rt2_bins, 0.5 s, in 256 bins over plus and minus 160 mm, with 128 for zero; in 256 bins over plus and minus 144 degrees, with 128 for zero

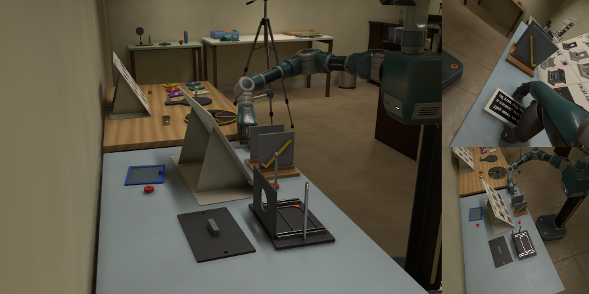R 556 -209 17, 1 1 -100, 2 100 1, 77, tips 15 1 124, 24 93 125, 6 93 125, -10 40 66, -21 39 60. Base. Camera 786 1408 575, -6 -94 -33, -100 8 -2

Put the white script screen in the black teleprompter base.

0 128 128 127 128 128 128 85 128 134 128 128 122 128 128 123 128 128 128 128 128 128 128 128 128 128
